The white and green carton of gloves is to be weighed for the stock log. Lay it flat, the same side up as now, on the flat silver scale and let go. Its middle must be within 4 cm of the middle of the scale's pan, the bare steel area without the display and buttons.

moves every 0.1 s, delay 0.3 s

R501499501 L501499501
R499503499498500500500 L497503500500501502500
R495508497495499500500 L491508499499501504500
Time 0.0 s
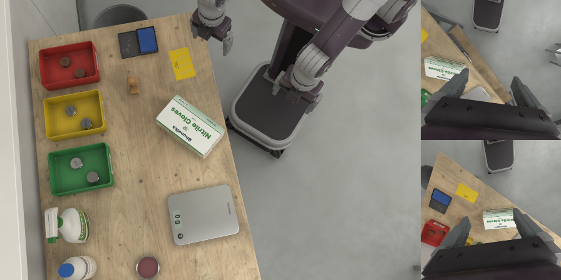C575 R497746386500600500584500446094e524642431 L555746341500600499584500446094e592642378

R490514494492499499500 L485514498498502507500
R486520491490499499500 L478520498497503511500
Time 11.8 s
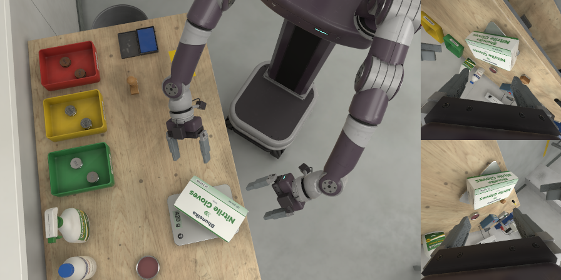C575 R483776306516564425589458483094e502696396 L532776275425564485551542425094e594698337

done
